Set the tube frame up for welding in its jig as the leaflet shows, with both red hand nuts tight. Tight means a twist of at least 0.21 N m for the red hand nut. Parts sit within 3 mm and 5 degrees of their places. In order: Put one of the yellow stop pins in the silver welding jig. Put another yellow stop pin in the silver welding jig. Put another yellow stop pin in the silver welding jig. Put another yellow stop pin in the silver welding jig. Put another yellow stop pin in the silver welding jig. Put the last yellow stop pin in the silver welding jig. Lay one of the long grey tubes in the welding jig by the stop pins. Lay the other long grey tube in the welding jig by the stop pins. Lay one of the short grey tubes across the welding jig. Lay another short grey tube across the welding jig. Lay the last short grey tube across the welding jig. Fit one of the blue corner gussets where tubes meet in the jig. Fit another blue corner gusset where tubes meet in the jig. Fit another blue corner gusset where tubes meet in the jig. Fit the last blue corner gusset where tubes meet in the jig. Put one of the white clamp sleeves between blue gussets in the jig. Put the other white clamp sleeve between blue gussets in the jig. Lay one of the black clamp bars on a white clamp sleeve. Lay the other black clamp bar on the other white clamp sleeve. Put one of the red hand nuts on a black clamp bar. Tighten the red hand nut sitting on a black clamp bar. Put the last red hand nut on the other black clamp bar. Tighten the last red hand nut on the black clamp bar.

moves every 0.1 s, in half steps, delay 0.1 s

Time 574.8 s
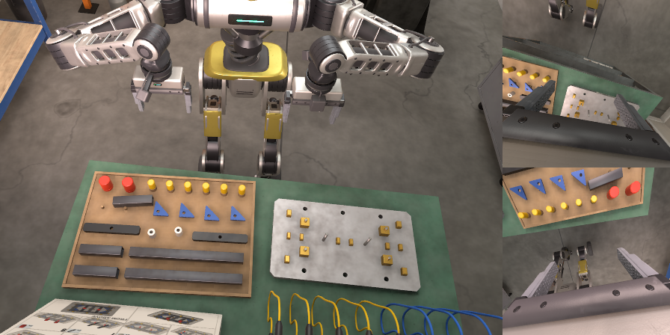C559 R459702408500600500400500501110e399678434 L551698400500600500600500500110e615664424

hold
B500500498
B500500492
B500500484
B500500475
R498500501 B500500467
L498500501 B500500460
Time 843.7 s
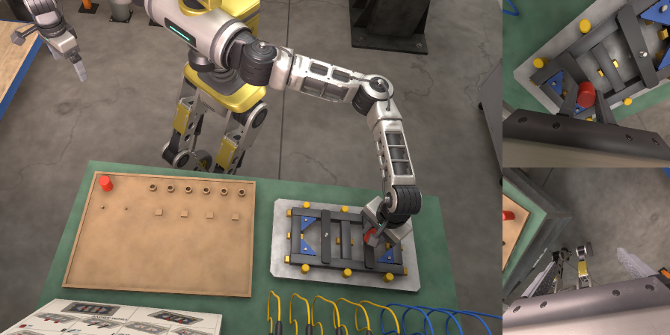C559 R388707446500600500425500566110e360683506 L596742339500600500447500584030e590684411

L503500503500606500500
L503500501500606500500
L503500501500606500500e500500500
L503500501500604500500
L503500501500604500500
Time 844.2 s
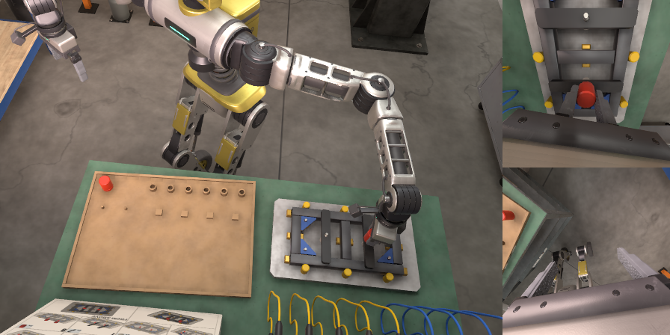C559 R388707447500600500425500566110e360683506 L596742339500600500549500587030e590683411

L503500501500602500500e501498502
L503500501500582500500
L502498499500554500500
L502498499500528500500
hold
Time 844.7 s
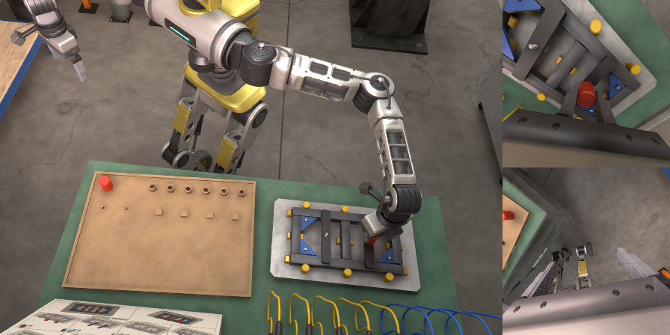C559 R388708447500600500425500566110e360683506 L596742339500600500593500536030e590683411

hold
L502498499500500500515
L502498499500500500511
hold
hold
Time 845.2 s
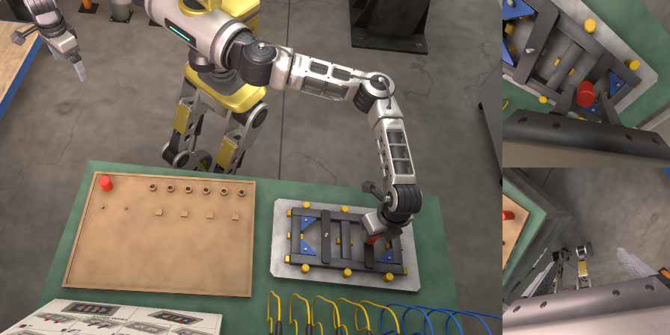C559 R388707447500600500425500566110e360683506 L597742339500600500595500532041e590682411

L498500501500496500500
L498500501500460500500e500504500
L500500500500420500500
L500502500500398500500e499508498
L500500500500394500500
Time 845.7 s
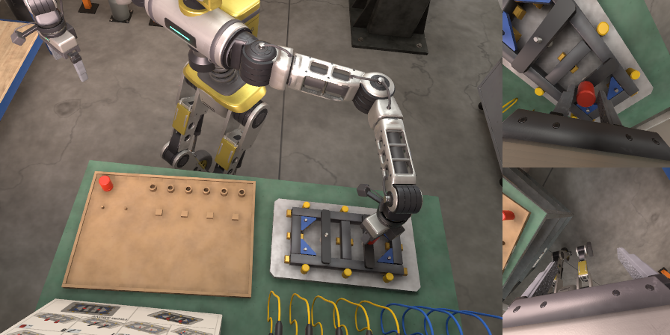C559 R388707447500600500425500566110e360683506 L596742339500600500576500565041e590683411

L500500500500394500500
L500500500500394500500e500502500
L500500500500394500500
L500500500498398501500e501506502
L500500500498434501500
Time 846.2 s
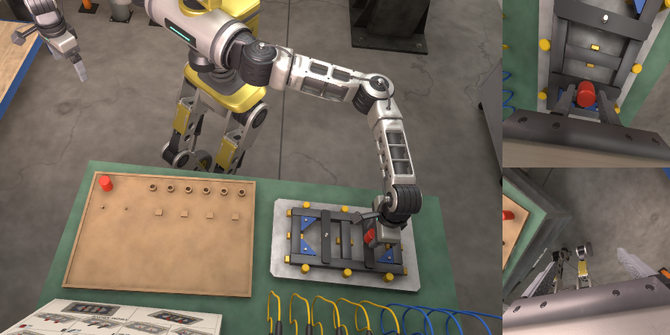C559 R388708447500600500425500566110e360683506 L596742339500600500498500600041e590684411

L500500500500474500500
hold
hold
L500500500500500500460
hold
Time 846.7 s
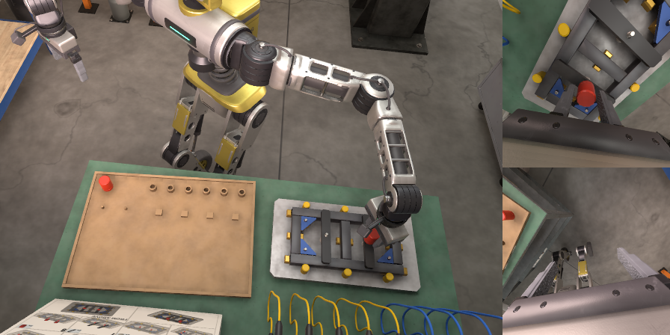C559 R388707447500600500425500566110e360683506 L596742339500600500468500595041e590684411

hold
hold
L501500502500502500500
L501500502500516500500
L501500502500532500500
L501500502500540500500
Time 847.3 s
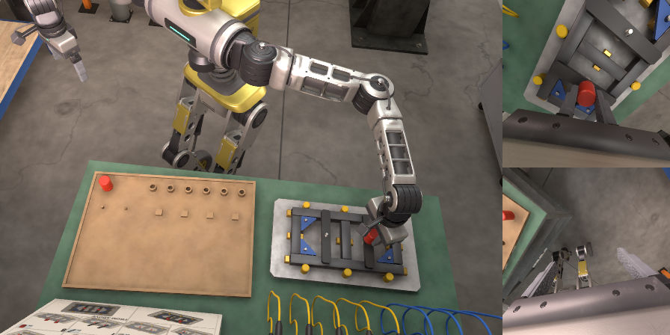C559 R388707447500600500425500566110e360683506 L596742339500600499475501597030e590684411

L501500502500542500500e500504500
L501500502500544500500
L501500502500544500500
L501500502500544500500
L501500502500542500500
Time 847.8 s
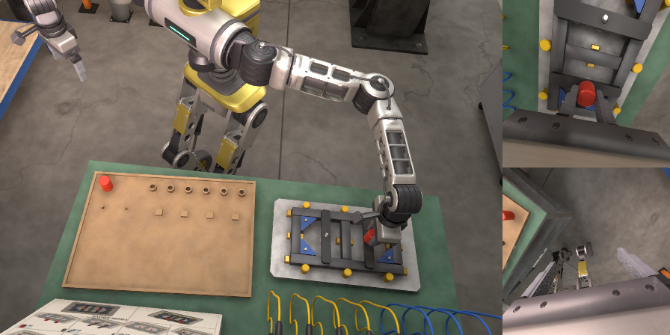C559 R388707447500600500425500566110e360683506 L596742339500600499512501599030e590684411

L501500502500528500500
hold
hold
L501500502500504500514
L501500502500504500511
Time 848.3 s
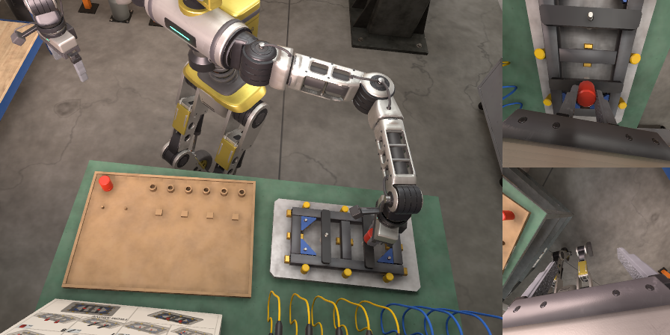C559 R388707447500600500425500566110e360683506 L596742339500600500527500596045e590683411

L501498502
L500482500
L496464499e500502500
L476460503500498500500
L450466509
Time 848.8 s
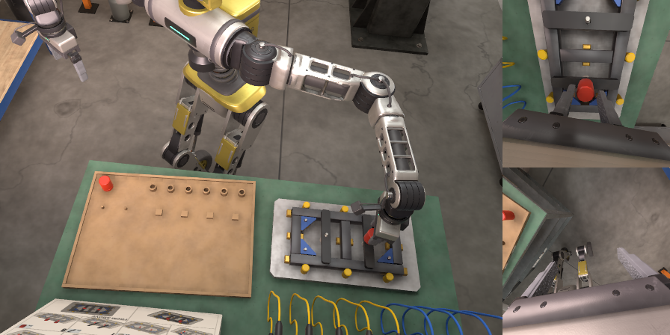C559 R388707447500600500425500566110e360683506 L596737339500600499528501596041e590683411

L422480518500498500500
L402492522500498500500
L392498523e501502502
L389500522501496502504e498508494
L389502522e495508485
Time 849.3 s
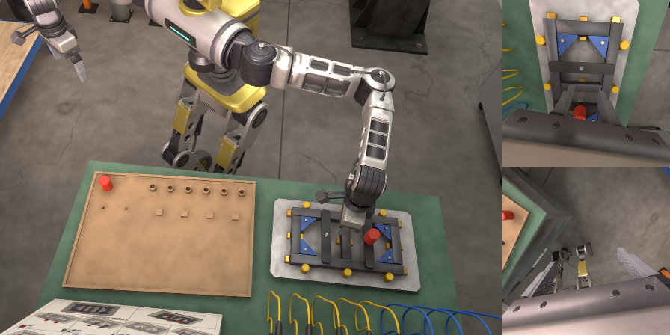C559 R388708447500600500425500566110e360683506 L572733345501600499526501597041e591682414

L392502523501496502500e496498480
L391504527501496502497e494498475
L389502528502496499500e490502461
L389498526
L388498524501498502500
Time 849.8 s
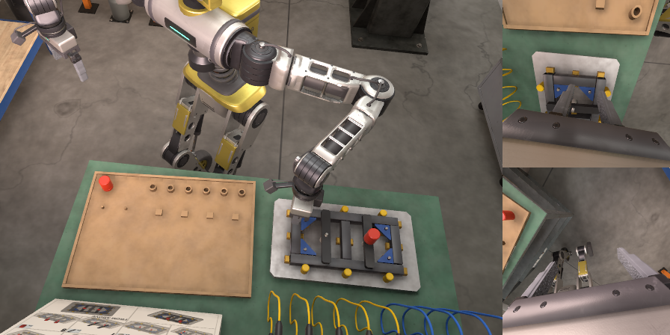C559 R388707447500600500425500566110e360683506 L543734352501600500522500597042e589683408

L390498524501496502500
L392496523
L393496520501496502505
L393498520
L393500520500496500497
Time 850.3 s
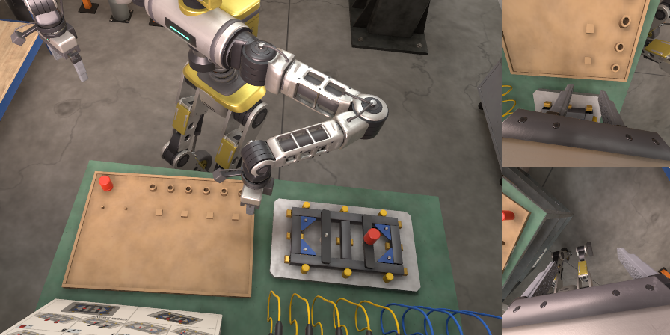C559 R388707447500600500425500566110e360683506 L514733358500600500519500598047e581680389

L393500520500496500500
L393500520
L393502520501496502500
Re499500498 L391500521e400486433
L390496524501496502500
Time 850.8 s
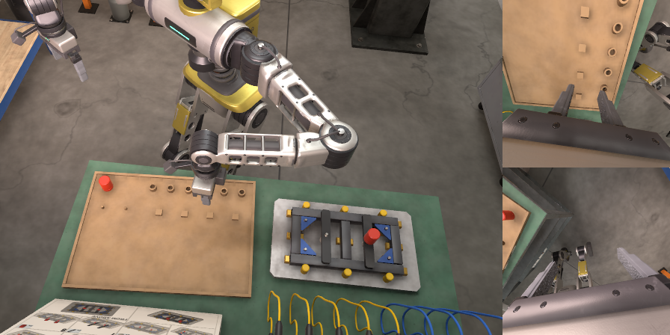C559 R388707447500600500425500566110e360683506 L485733364500600500516500599045e559678367

L388496524498496501505
L389500526
L389502526501498502497
L391504525501496502500
L390502524
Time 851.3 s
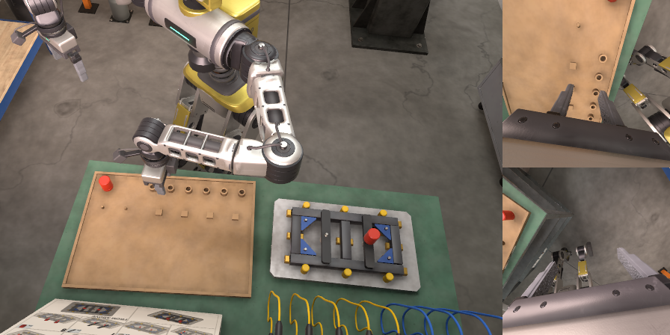C559 R388707447500600500425500566110e360683506 L455733371500600500513500599047e528676355

L391500521500498500500e390492503
L391500521500496500500
L391502519
L394510522499498503504
L402520522499498503500
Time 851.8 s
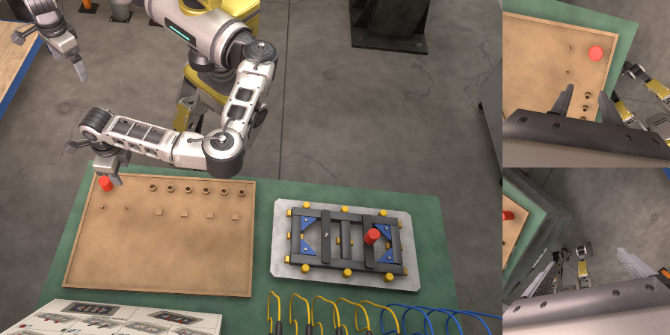C559 R388708447500600500425500566110e360683506 L423734378501600500510500599051e492675359

L431532515501498502497
L463536507
L487526500
hold
L499502498
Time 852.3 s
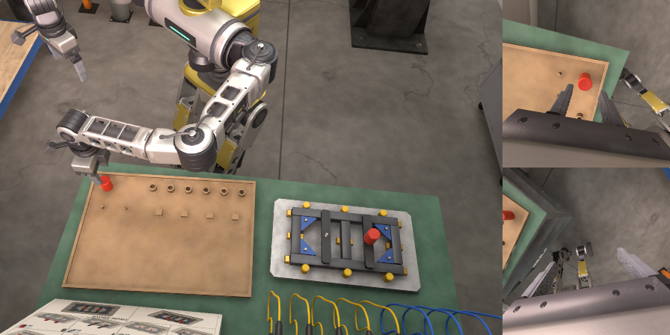C559 R388707447500600500425500566110e360683506 L413740380500600500509499600048e483679363

hold
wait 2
L502516499
L502532499
L501546497
L501548497
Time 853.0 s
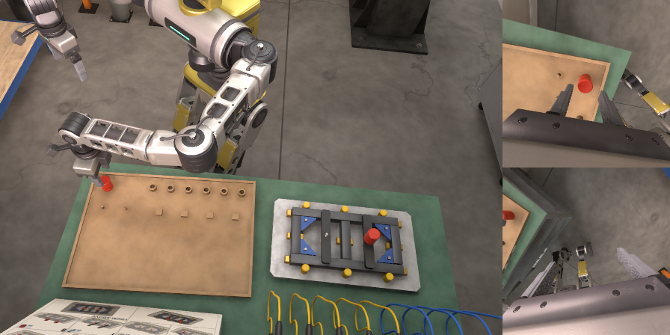C559 R388707447500600500425500566110e360683506 L413744380500600500509500600048e483681363

L502540499
L500526500
L500516500
L500510500
L500506500
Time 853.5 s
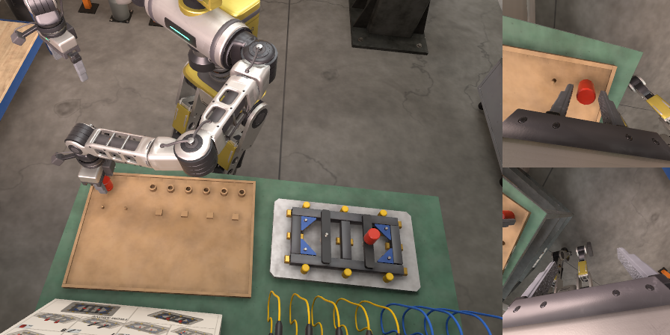C559 R388707447500600500425500566110e360683506 L413753380500600500509500600048e482685364

hold
hold
L500500500500500500460
L500500500500500500460
L500500500500500500460
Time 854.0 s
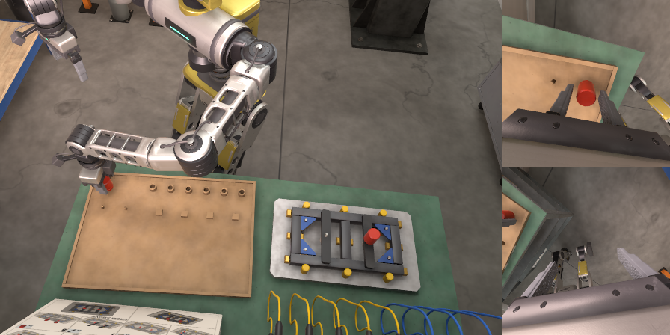C559 R388707447500600500425500566110e360683506 L413754380500600500509500600043e482686364

L500500500500500500490
L500500500500500500490
L500500500500500500490
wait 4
L500480500
L500458500
L502432499
L508416500500498500500
